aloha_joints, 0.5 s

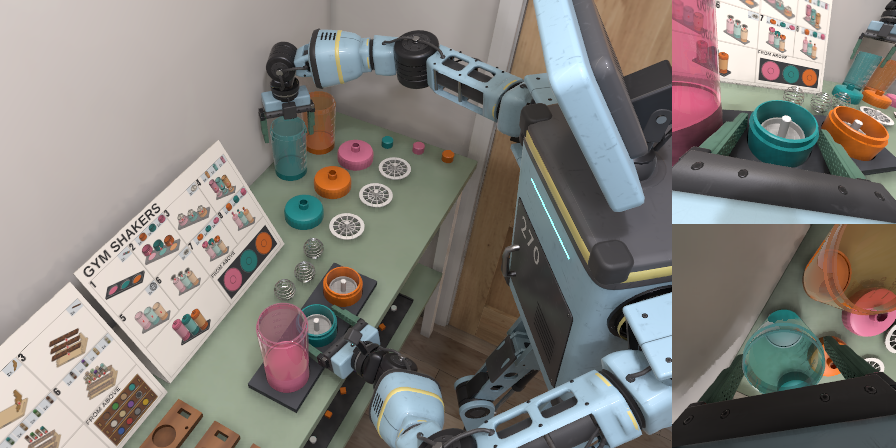R joints 95 59 -98 47 -84 81 -113, 494 -616 126, 0 0 -100, -98 -18 0, 106. L joints 76 15 -120 91 -47 -41 -54, 463 -91 32, 63 -75 -22, -77 -64 0, 96. Torso joints 515. Base. Camera 500 602 1106, -7 -67 -74, -99 11 0
[1.321, 0.266, -2.098, 1.585, -0.820, -0.723, -0.936, 0.87, 1.652, 1.026, -1.707, 0.815, -1.466, 1.414, -1.971, 0.96, 0.515, 0.000, 0.000, 0.000]

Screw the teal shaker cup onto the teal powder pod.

[1.318, 0.263, -2.095, 1.578, -0.817, -0.719, -0.937, 0.66, 1.648, 1.024, -1.708, 0.810, -1.465, 1.413, -1.974, 0.72, 0.515, 0.000, 0.000, 0.000]
